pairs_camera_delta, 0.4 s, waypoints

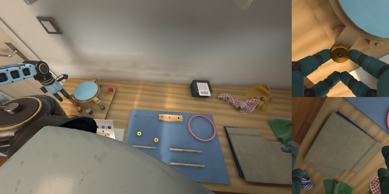R 542 225 362, 0 53 84, -52 -72 46, 112, tips 19 -66 131, 19 66 131, -19 66 131, -19 -66 131. L -503 2 671, -5 60 80, 81 49 -32, 20, tips 19 18 131, 19 -19 131, -19 -5 130, -19 6 130. Base. Head 29 57. Camera 709, 0 -54 -84

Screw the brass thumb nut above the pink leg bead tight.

R: position x=+0 y=+0 z=+0 index index_x=+0 index_y=+0 index_z=+0 middle middle_x=+0 middle_y=+0 middle_z=+0 ring ring_x=+0 ring_y=+0 ring_z=+0 | L: position x=-7 y=-8 z=+6 rotation rx=-0.1 ry=+20.3 rz=+31.6 grip=-16 thumb thumb_x=+0 thumb_y=-9 thumb_z=-3 index index_x=+0 index_y=+15 index_z=-6 middle middle_x=+0 middle_y=+13 middle_z=-6 ring ring_x=+0 ring_y=-13 ring_z=-6 | base forward=+0 left=+0 turn_left=+0.0 | head pan=+0.0 tilt=-0.2
